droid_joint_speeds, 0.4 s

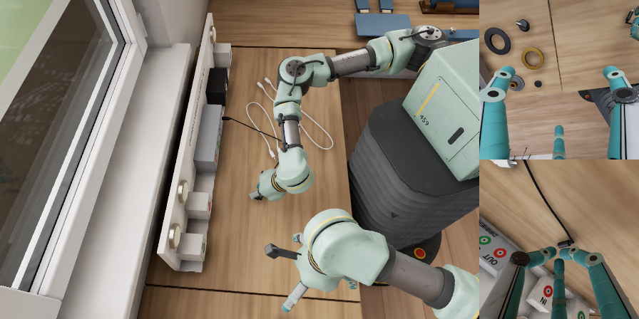R joints 88 10 -101 86 -150 116 144, 565 -70 767, 27 -34 -90, 30 92 -25, 9, tips 0 -14 146, 8 5 144, -13 7 146. L joints 115 35 -102 77 -112 120 -89, 561 244 991, 0 0 -100, 0 -100 0, 142, tips 0 82 147, 71 -41 147, -71 -41 147. Torso joints 235. Base. Camera 716 337 1690, -11 -50 -86, -96 29 -4

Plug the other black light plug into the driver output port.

[0.00, 0.00, 0.00, 0.00, 0.00, 0.00, 0.00, 0.85, 0.000, 0.000, 0.000, -0.028, -0.016, -0.028, -0.011, 0.007, 0.000, 0.00, 0.00, 0.00, 0.00, 0.00, 0.00, 0.00, 0.00, 0.000, 0.000, 0.000, 0.000, 0.000, 0.000, 0.000, 0.000, 0.000, 0.000, 0.000, 0.000, 0.000]
